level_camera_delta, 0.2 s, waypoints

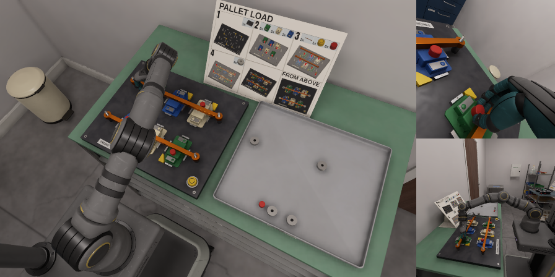R -275 802 598, 0 100 0, -96 0 30, 12, tips 12 27 104, 20 52 105, 5 51 105. Base. Camera 869, -6 90 44, 100 7 0

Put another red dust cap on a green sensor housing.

R500501500500501500498t500501500i500500500m500500500 B500501500
